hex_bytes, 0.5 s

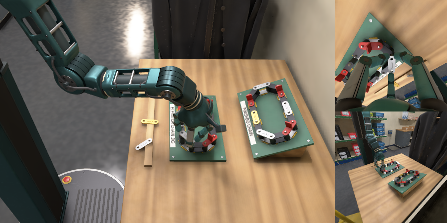R 79 686 575, 0 100 0, -98 0 -22, 43, tips 0 -14 153, 14 8 154, -51 29 152. Base. Camera 752, 0 70 71, 100 -1 0

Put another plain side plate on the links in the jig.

8007FD8197F4838800CF9800800800800800800800800800800800800
